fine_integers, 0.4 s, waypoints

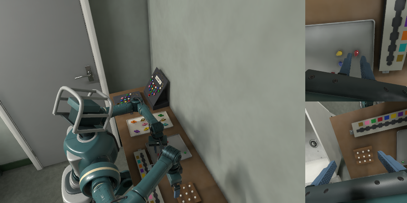R 353 -326 237, 0 0 -100, 0 100 0, 110. L 400 3 50, 0 0 -100, -96 29 0, 23. Base. Camera 157 -792 1124, 21 75 -63, 95 -31 -5
35308,-32568,23684,1,31414,7,11000,40012,302,5033,-18738,25210,-72,2324,0,0,0

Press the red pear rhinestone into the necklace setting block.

35316,-32564,23678,2,31416,7,11000,40017,318,2061,-19065,24969,-64,2324,-8,18,1
